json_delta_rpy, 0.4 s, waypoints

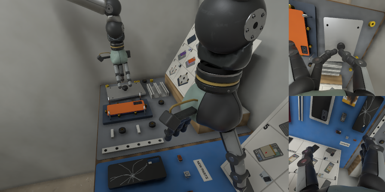R 398 -220 193, 0 0 -100, 0 100 0, 126, tips 0 -75 145, 23 74 147, 0 74 147, -23 74 147. L 515 353 100, 0 0 -100, 32 95 0, 1, tips 0 13 145, 23 -103 129, 0 -6 147, -23 -102 129. Base. Camera 188 -349 464, 46 71 -53, 82 -57 -5

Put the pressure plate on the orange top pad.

{"right": {"position": {"x": 0.1, "y": 0.1, "z": 0.0}, "thumb": {"thumb_x": 0.0, "thumb_y": 0.1, "thumb_z": 0.0}, "index": {"index_x": 0.0, "index_y": -0.1, "index_z": 0.0}, "middle": {"middle_x": 0.0, "middle_y": -0.1, "middle_z": 0.0}, "ring": {"ring_x": 0.0, "ring_y": -0.1, "ring_z": 0.0}}, "left": {"position": {"x": 14.5, "y": 10.1, "z": -23.0}, "grip": 0.21, "thumb": {"thumb_x": 0.0, "thumb_y": 11.6, "thumb_z": 0.0}, "index": {"index_x": 0.0, "index_y": -0.3, "index_z": -0.3}, "middle": {"middle_x": 0.0, "middle_y": -17.0, "middle_z": -0.2}, "ring": {"ring_x": 0.0, "ring_y": -0.6, "ring_z": 0.0}}}
